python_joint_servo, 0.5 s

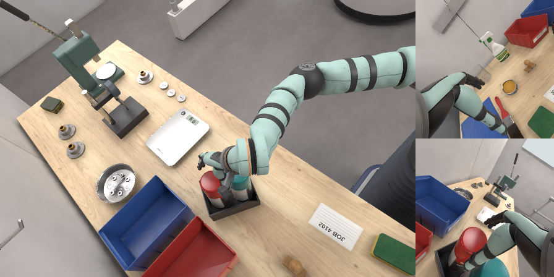R joints 77 67 -49 68 88 -126 149, 613 -498 197, 27 -2 -96, -3 -100 1, 81, tips 12 -8 104, 18 86 105, 4 87 105. L joints 123 41 -77 100 118 -107 120, 468 -21 292, 0 0 -100, -100 0 0, 81, tips 13 10 103, 18 -89 104, 3 -90 105. Torso joints 255. Camera 716 -235 835, -24 -47 -85, -68 70 -20
right.servo_j([1.350, 1.164, -0.852, 1.181, 1.535, -2.192, 2.598])
right.gripper.move(0.081)
right.move_thumb(0.012, -0.008, 0.104)
right.move_index(0.018, 0.086, 0.105)
right.move_middle(0.004, 0.087, 0.105)
left.servo_j([2.141, 0.717, -1.338, 1.744, 2.053, -1.865, 2.097])
left.gripper.move(0.081)
left.move_thumb(0.013, 0.010, 0.103)
left.move_index(0.018, -0.089, 0.104)
left.move_middle(0.003, -0.090, 0.105)
torso.move(0.255)

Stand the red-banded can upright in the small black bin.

right.servo_j([1.466, 1.466, -1.005, 1.623, 1.981, -2.429, 2.957])
right.move_middle(0.004, 0.086, 0.105)
left.servo_j([2.138, 0.717, -1.335, 1.744, 2.052, -1.867, 2.097])
